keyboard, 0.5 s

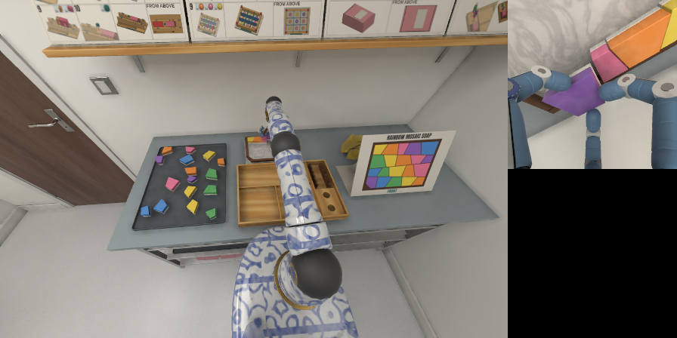R 92 677 773, 1 96 27, -48 -24 84, 37, tips 0 -33 134, 15 8 129, -25 16 133. Base. Camera 744, 0 79 61, 100 0 0

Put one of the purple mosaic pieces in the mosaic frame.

> a3 f10 x16
